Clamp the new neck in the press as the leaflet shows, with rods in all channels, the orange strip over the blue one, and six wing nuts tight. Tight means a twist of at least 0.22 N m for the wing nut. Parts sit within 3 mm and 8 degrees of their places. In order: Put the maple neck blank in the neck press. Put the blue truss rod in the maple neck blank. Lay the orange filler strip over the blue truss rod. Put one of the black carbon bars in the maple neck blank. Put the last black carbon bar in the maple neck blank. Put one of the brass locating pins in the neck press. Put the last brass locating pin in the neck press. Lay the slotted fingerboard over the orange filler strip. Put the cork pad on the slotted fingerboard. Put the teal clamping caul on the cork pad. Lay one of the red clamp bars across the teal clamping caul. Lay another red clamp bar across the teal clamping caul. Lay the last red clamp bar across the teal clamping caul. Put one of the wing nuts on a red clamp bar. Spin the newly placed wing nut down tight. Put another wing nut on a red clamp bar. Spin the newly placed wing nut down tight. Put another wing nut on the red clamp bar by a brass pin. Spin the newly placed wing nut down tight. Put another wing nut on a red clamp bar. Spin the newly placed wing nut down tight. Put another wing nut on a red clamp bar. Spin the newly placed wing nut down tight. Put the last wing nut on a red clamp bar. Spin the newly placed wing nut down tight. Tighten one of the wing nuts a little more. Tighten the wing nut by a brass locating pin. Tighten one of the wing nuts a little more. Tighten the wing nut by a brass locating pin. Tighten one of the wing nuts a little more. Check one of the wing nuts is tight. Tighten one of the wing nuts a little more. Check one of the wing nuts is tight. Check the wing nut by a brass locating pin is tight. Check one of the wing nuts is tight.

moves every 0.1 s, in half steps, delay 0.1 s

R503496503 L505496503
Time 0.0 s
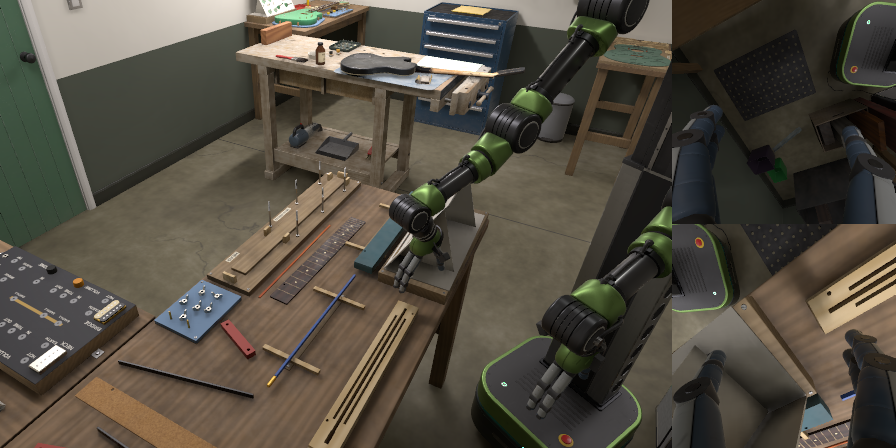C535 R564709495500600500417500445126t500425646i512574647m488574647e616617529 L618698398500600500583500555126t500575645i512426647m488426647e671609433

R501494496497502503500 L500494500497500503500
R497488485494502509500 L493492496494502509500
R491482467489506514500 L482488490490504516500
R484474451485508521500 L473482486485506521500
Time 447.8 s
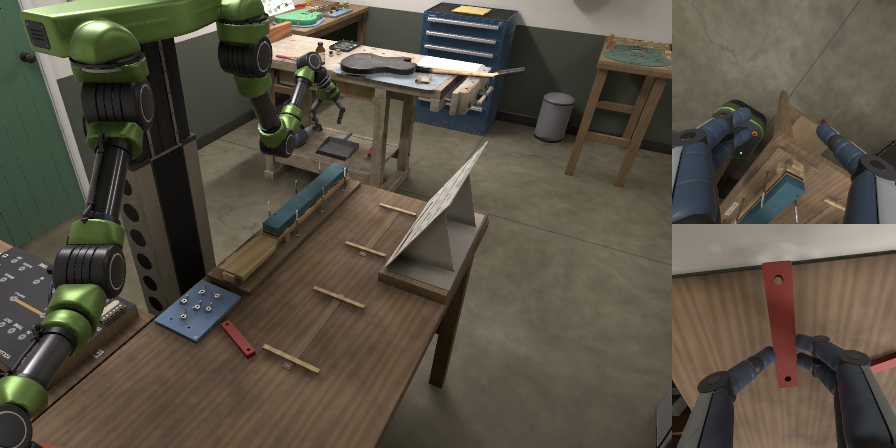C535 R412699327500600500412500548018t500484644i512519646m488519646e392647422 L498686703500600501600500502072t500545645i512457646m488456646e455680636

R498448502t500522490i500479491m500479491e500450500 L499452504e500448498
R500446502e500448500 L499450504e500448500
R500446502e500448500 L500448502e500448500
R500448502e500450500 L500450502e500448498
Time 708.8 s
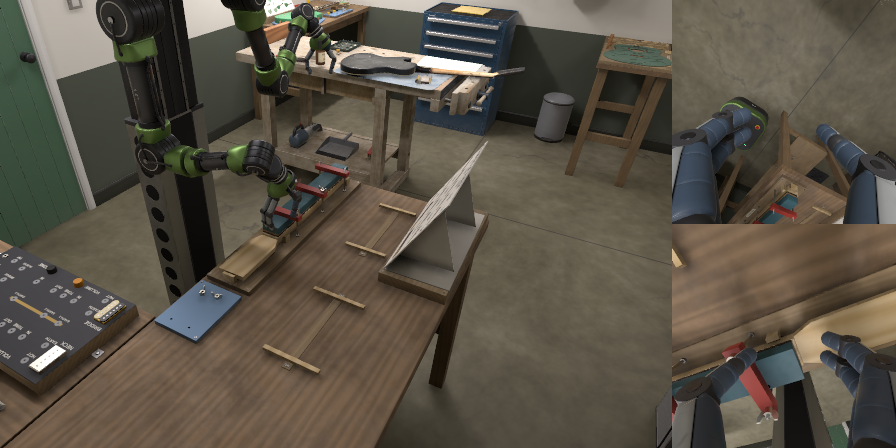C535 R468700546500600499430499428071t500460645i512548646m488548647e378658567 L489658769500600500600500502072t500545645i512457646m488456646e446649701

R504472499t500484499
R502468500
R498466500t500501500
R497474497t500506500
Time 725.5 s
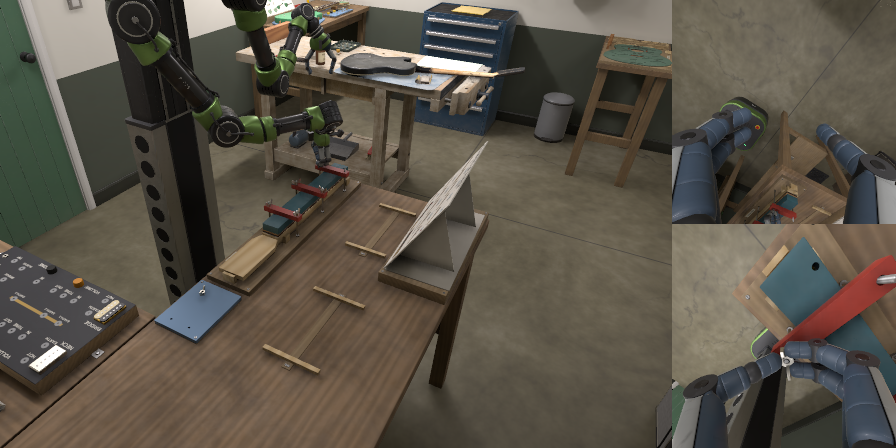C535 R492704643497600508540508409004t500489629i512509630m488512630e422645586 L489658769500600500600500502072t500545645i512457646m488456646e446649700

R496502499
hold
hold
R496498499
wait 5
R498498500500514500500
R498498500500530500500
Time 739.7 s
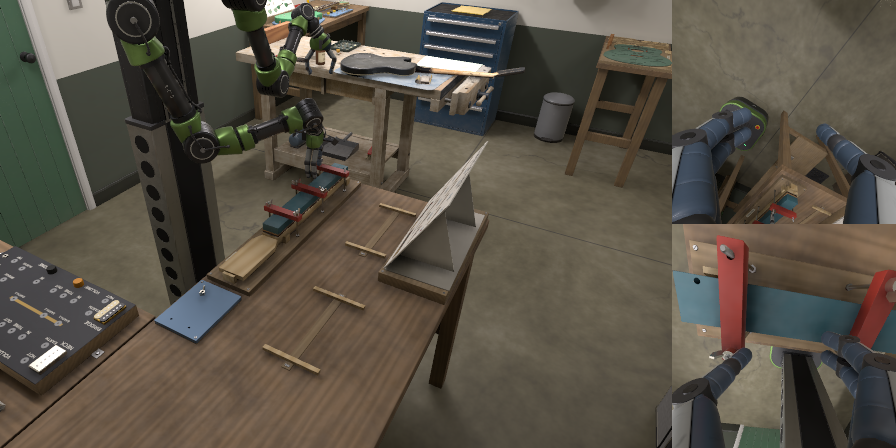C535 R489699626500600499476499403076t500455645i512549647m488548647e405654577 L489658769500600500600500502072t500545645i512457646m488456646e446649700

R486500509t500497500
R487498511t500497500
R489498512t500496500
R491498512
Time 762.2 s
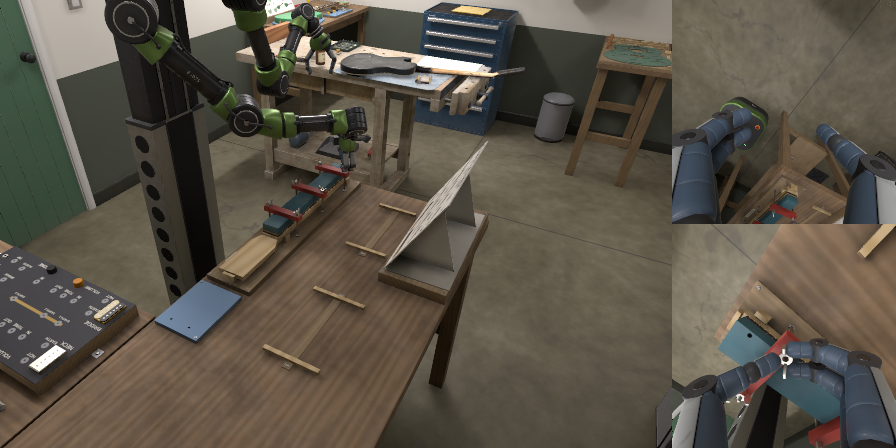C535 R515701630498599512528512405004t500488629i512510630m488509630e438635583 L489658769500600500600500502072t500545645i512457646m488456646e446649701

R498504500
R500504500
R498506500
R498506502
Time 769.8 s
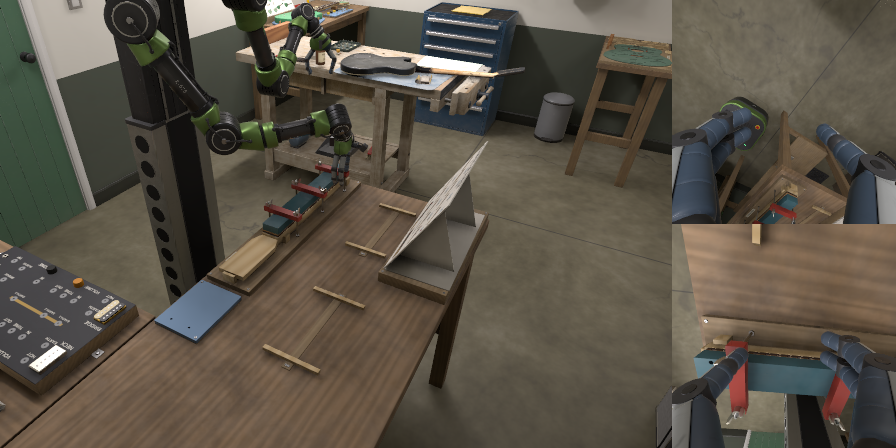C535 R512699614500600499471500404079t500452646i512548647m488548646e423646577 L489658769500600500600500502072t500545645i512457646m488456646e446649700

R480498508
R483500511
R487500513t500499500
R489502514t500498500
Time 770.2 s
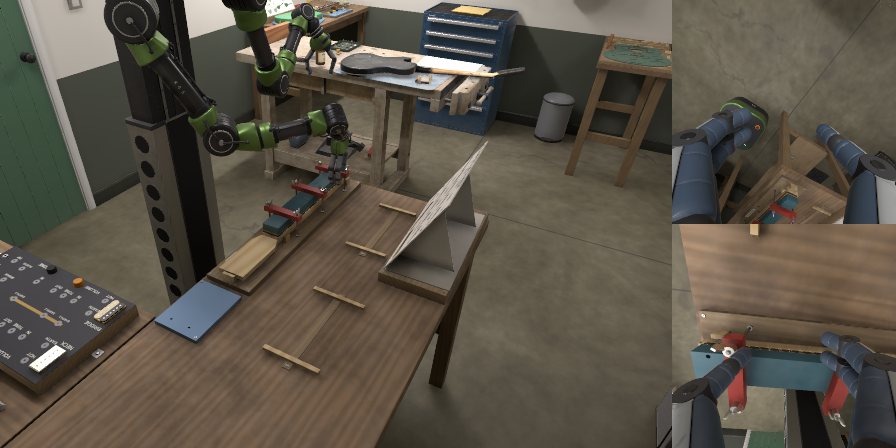C535 R510698614500600499471499404076t500455646i512548647m488548646e421648577 L489658769500600500600500502072t500545645i512457646m488456646e446649701

R491500514t500497500
R492500517t500496500
R494500517t500495500
R498500516
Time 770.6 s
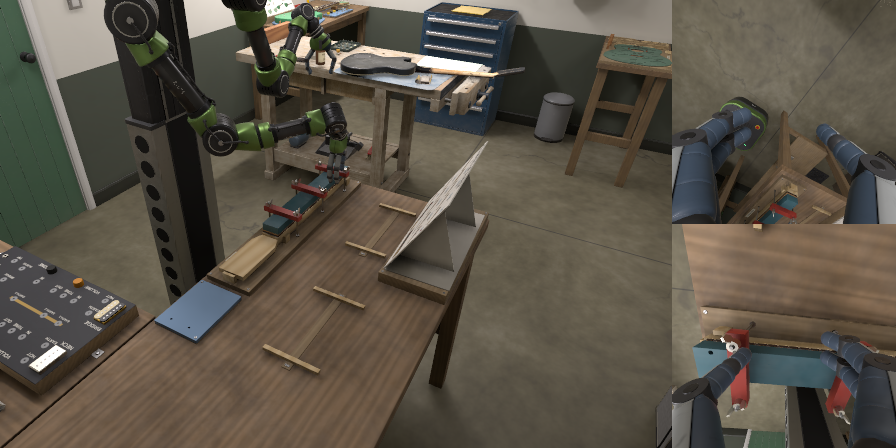C535 R509699617500600499471499404076t500455646i512548647m488548646e420648578 L489658769500600500600500502072t500545645i512457646m488456646e446649701

R502500517t500493499
R505500515t500493499
R507500514t500491499
R511500513
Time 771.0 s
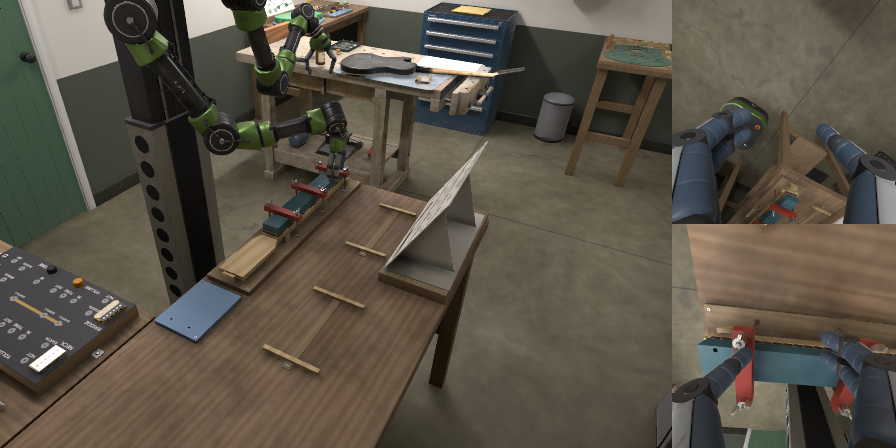C535 R509699619499600499471499404074t500457645i512548647m488548646e421647579 L489658769500600500600500502072t500545645i512457646m488456646e446649701

R513500513t500487500
R518500512t500485500
R523500509498502498500t500482499
R523500505t500484499
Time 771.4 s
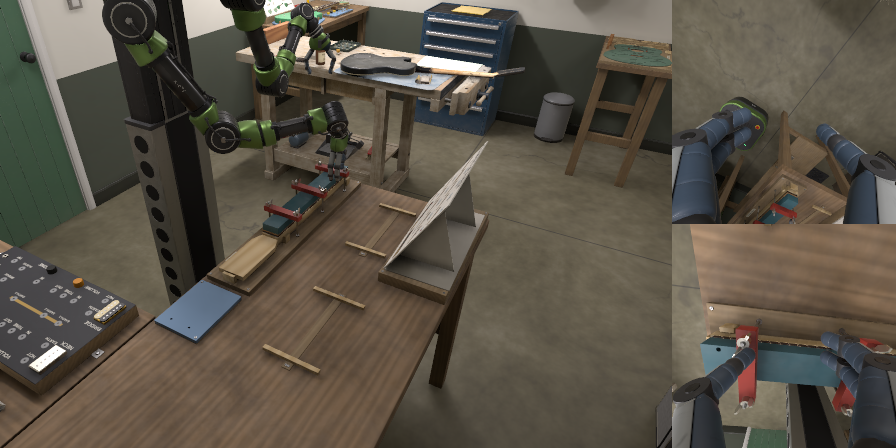C535 R510699620499600500472500404075t500456646i512548647m488548646e423646579 L488658768500600500600500502072t500545645i512457646m488456646e446649701

R519498498t500491499
R514498493
R507498487t500505501
R505498487t500509501
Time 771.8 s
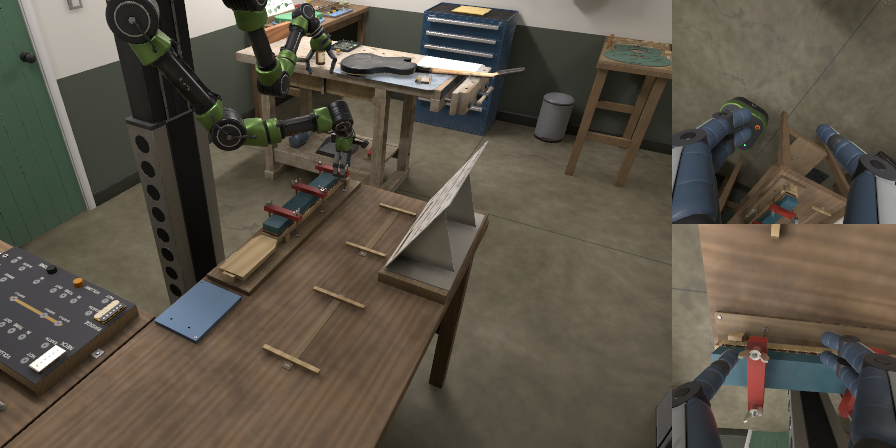C535 R514699621499600499471499404090t500441645i512548647m488548646e425645580 L490658769500600500600500502072t500545645i512457646m488456646e446649701

R505496487t500511501
R505498487t500513501
R502498482t500515501
R499498479t500515501
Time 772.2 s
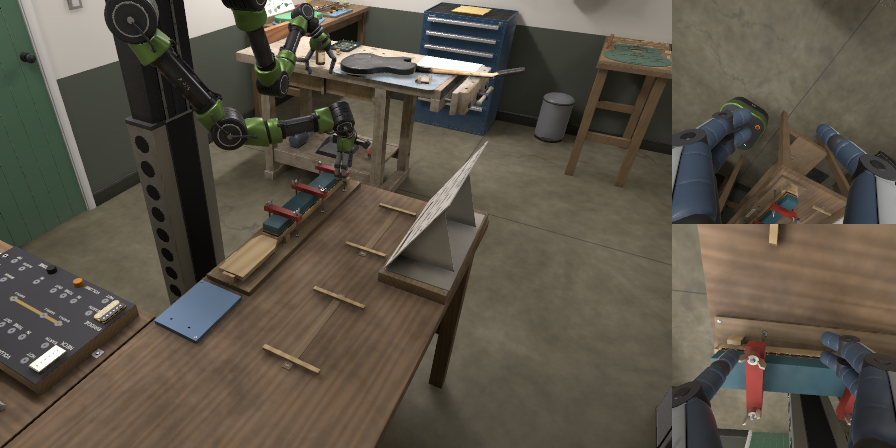C535 R515699619500600499471499404089t500442645i512548647m488548646e427644580 L489658769500600500600500502072t500545645i512457646m488456646e446649701

R493498478t500516501
R488500479t500517500
R484502482t500516500
R479502485t500514500
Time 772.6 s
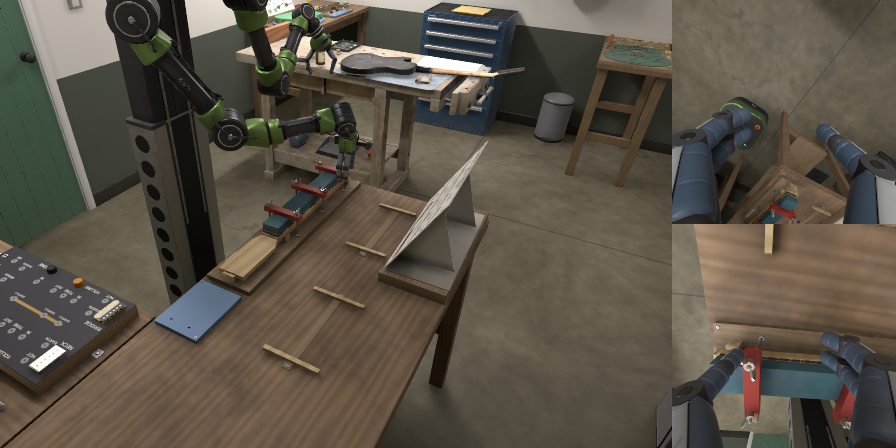C535 R517698617501600499470499405082t500449645i512548647m488548646e426644579 L490658769500600500600500502072t500545645i512457646m488456646e446649700

R477502491t500507500
R481500492t500502500
R485500494t500498500
R485500494t500496501
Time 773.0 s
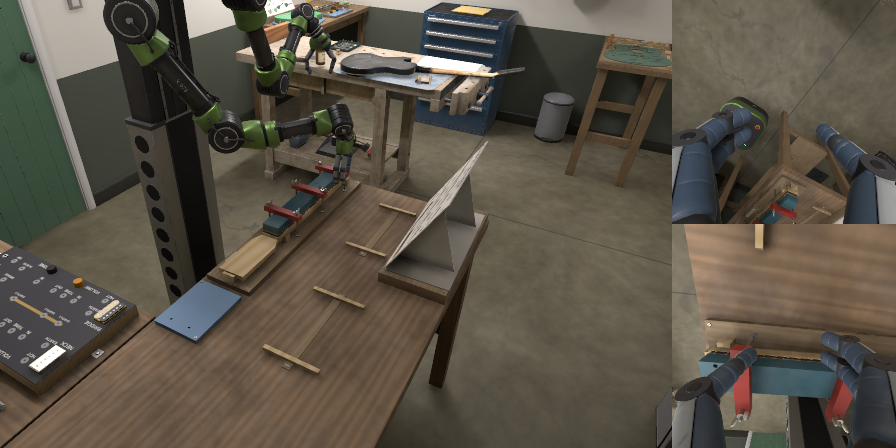C535 R514699614500600499471499404070t500461645i512548647m488548646e424645577 L489658769500600500600500502072t500545645i512457646m488456646e446649700

R482500496t500494501
R480500497t500493500
R479502501t500492500
R480502506t500492500
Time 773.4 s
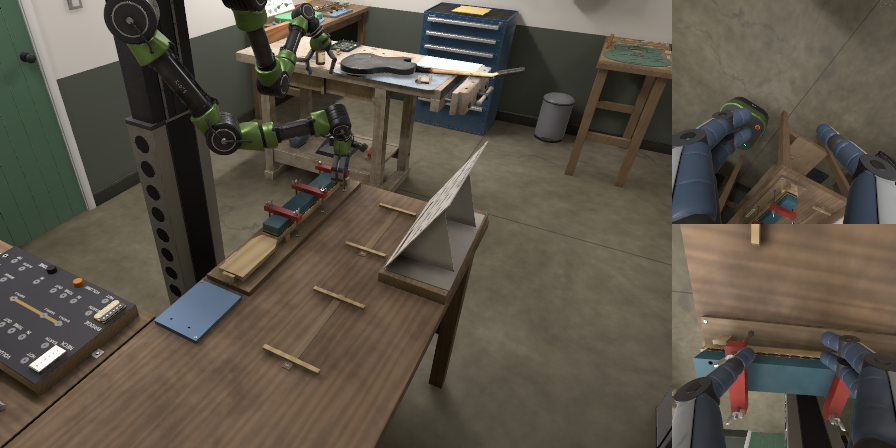C535 R512699613500600499471499404073t500458646i512548647m488548646e422647577 L489658769500600500600500502072t500545645i512457646m488456646e446649701

R481502510t500492500
R485500513t500492500
R487500513t500492499
R491500514
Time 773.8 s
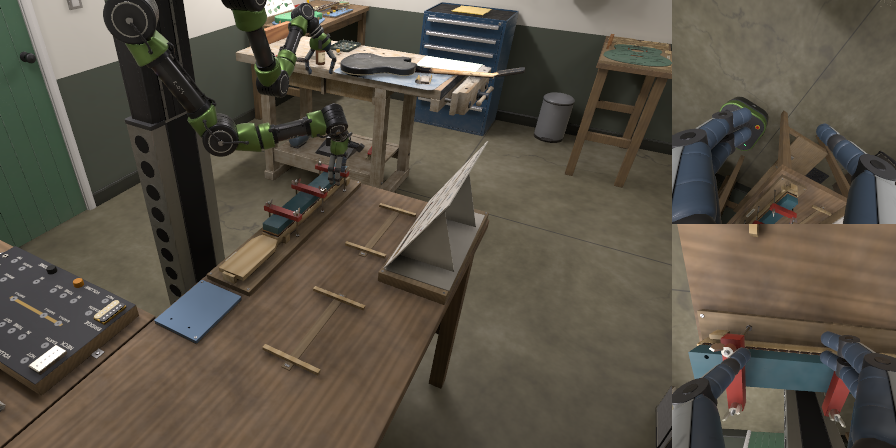C535 R509699614500600499471499404078t500453646i512548647m488548646e420648577 L489658769500600500600500502072t500545645i512457646m488456646e446649701

R493500515t500493499
R492498517
R496498518
R499498520
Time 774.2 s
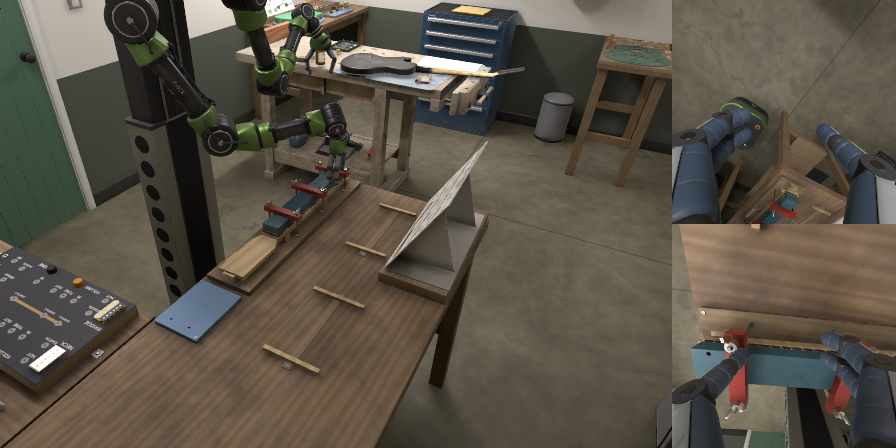C535 R509699616500600499471499404078t500453645i512548647m488548646e420648578 L489658768500600500600500502072t500545645i512457646m488456646e446649701

R504498519t500492499
R506498518
R509498516
R511498515t500489500
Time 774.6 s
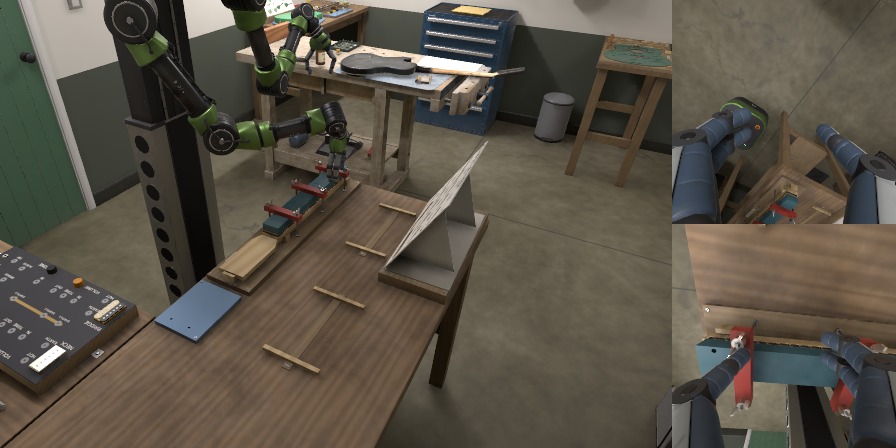C535 R509699618499600499471499404077t500454645i512548647m488548646e421647579 L489658769500600500600500502072t500545645i512457646m488456646e446649701

R515498514t500487500
R518498512t500485500
R519498508t500488499
R516498502
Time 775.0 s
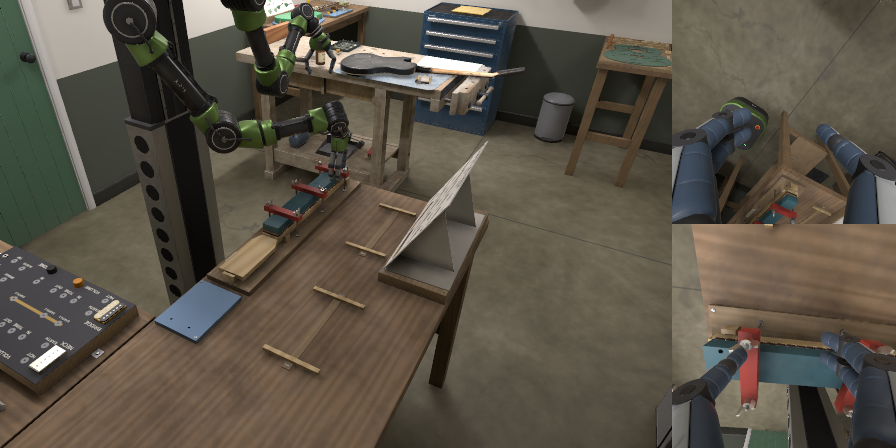C535 R510699620499600499472499404083t500447646i512548647m488548646e423646580 L489658769500600500600500502072t500545645i512457646m488456646e446649701

R513498495t500498499
R512498491t500502500
R509498490t500505501
R509498490t500507501
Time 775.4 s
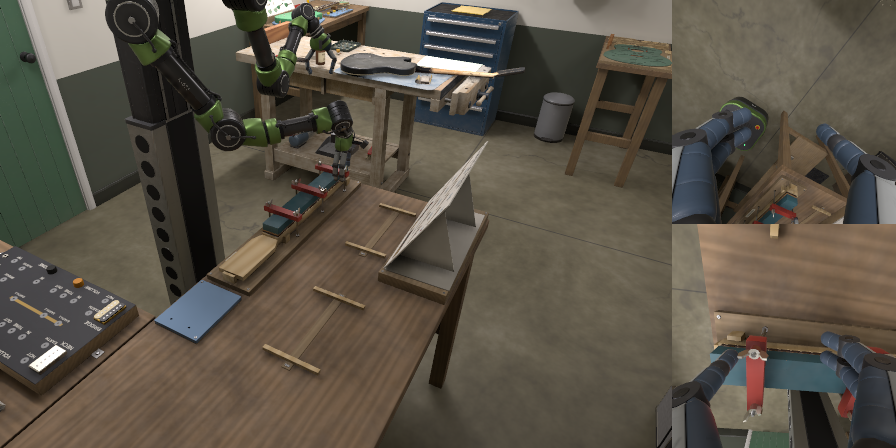C535 R514699621500600499471499404090t500440644i512548647m488548646e425645580 L489658769500600500600500502072t500545645i512457646m488456646e446649701

R507500487t500509501
R506500485t500511501
R502500484t500512501
R499498485
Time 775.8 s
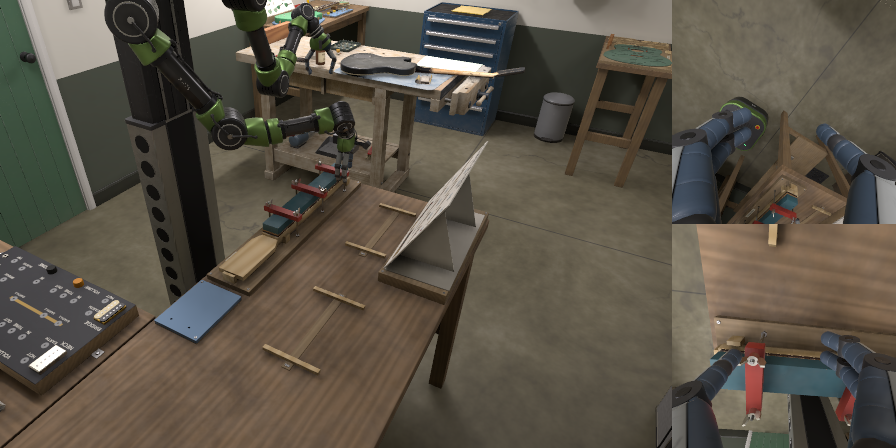C535 R515699619500600499471499404084t500446645i512548647m488548646e427644580 L489658769500600500600500502072t500545645i512457646m488456646e446649701

R497498485t500502500
R495498487t500498500
R493498486
R489498487
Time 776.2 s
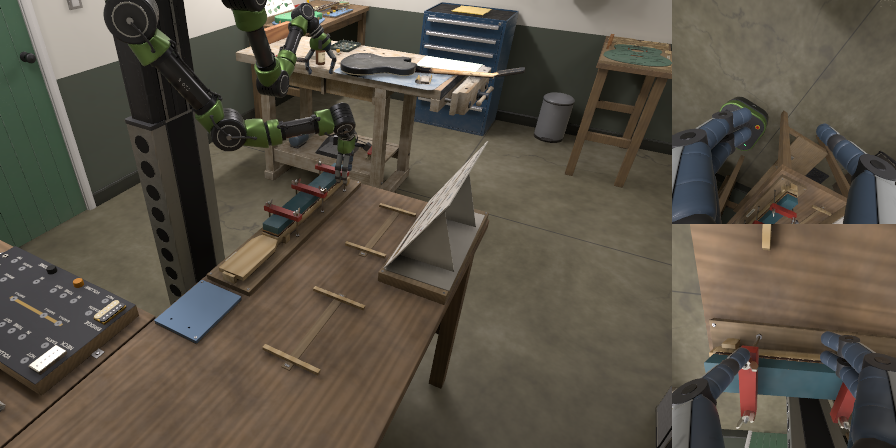C535 R515699616500600499471499404078t500453646i512548647m488548646e426644579 L489658769500600500600500502072t500545645i512457646m488456646e446649700

R486498489
R484498488
R484498490
R483498494
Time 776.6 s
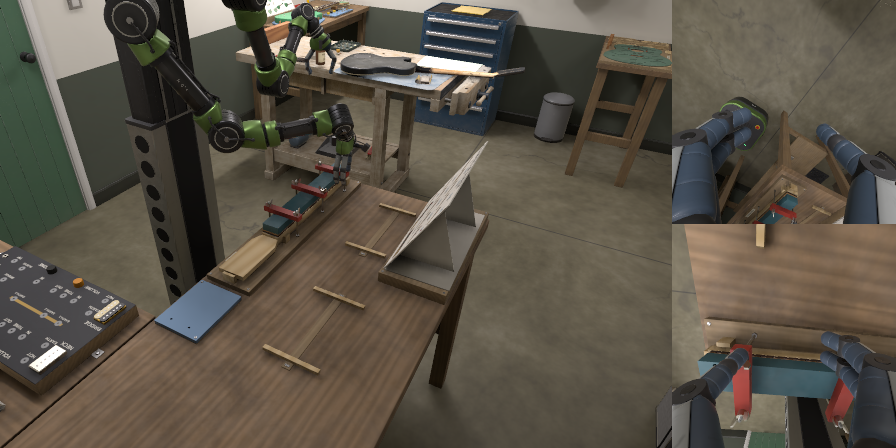C535 R514699615500600499471499404080t500451646i512548647m488548646e425645578 L489658769500600500600500502072t500545645i512457646m488456646e446649701

R482498496
R482500498
R483500502
R481500504
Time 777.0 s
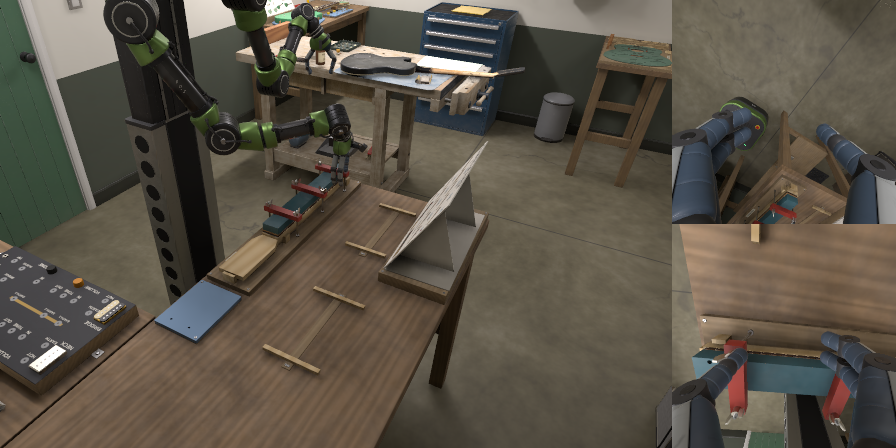C535 R512699614500600499471499404081t500450646i512548647m488548646e422647577 L489658769500600500600500502072t500545645i512457646m488456646e446649701

R480500508t500501500
R481500510
R481500512
R486500515
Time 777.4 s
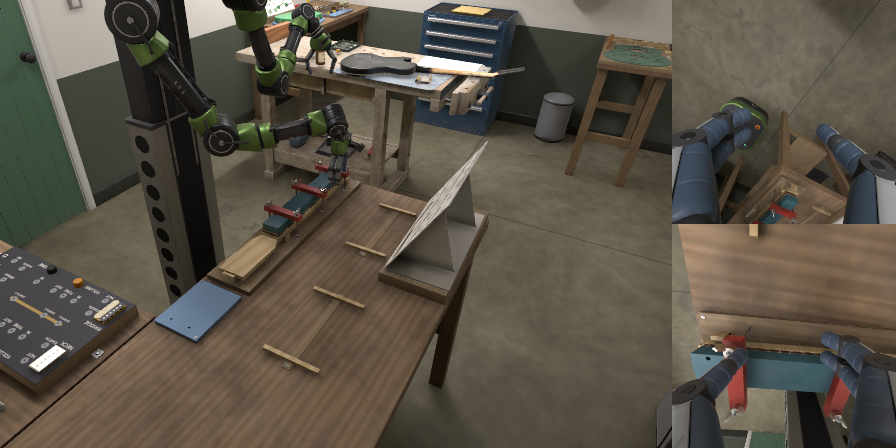C535 R510699614500600499470499405079t500452646i512548647m488548646e420648577 L489658769500600500600500502072t500545645i512457646m488456646e446649701

R490500516
R494498517t500498500
R496500516t500497500
R500500516t500496500
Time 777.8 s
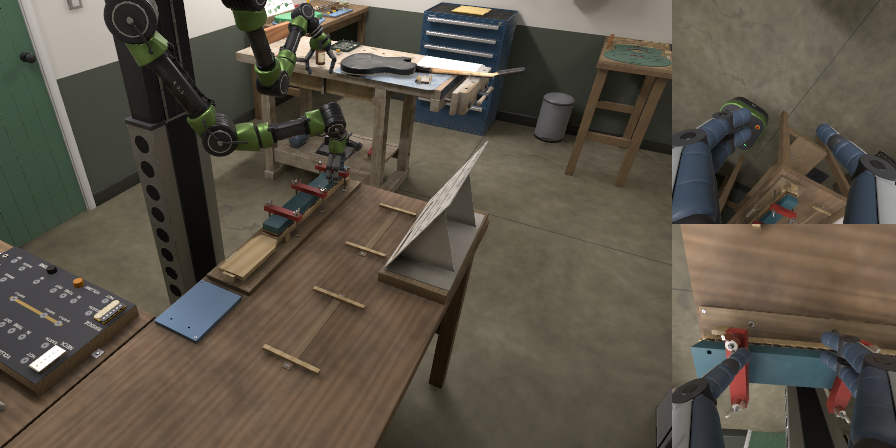C535 R508699617500600499471499404077t500454646i512548647m488548646e420648578 L489658769500600500600500502072t500545645i512457646m488456646e446649701

R502500517t500495500
R505500515t500494499
R507500516
R509500514t500490499
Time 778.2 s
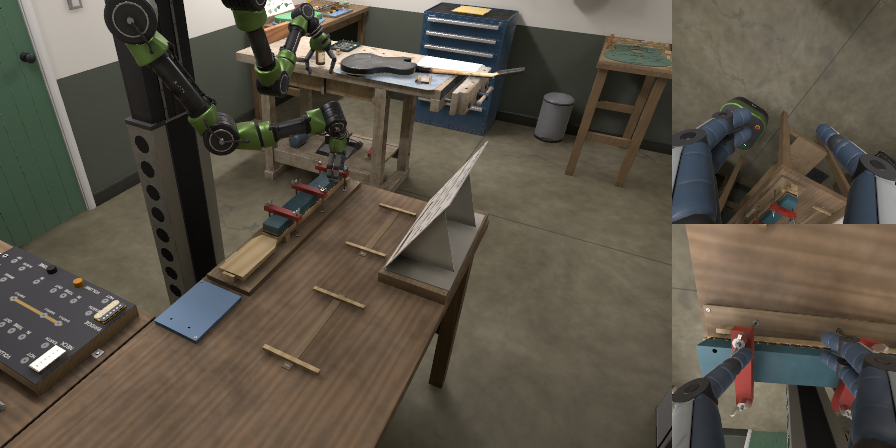C535 R509699619500600499471499404075t500456646i512548647m488548646e421647579 L489658769500600500600500502072t500545645i512457646m488456646e446649701

R513500513t500488500
R518500510t500485500
R523500509t500483500
R525500506t500480499
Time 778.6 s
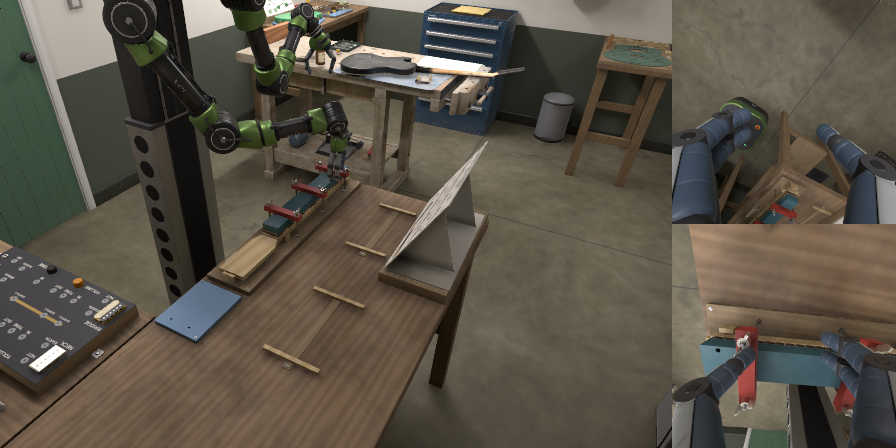C535 R509699620499600499472499404071t500460645i512548647m488548646e422646579 L489658768500600500600500502072t500545645i512457646m488456646e446649701

R500500500500500500500t500478499
Rt500480498
R488502497
Rt500505501
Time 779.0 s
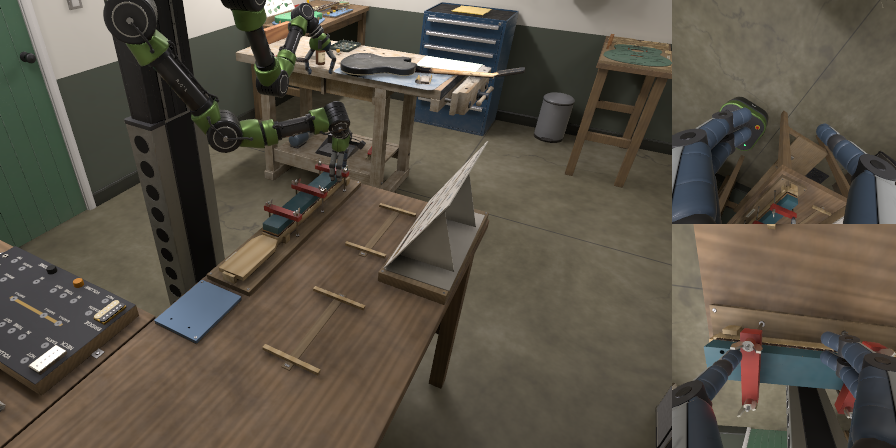C535 R510699620499600500473499404089t500441645i512548647m488548646e423646579 L489658769500600500600500502072t500545645i512457646m488456646e446649701

Rt500511501
Rt500512501
hold
hold
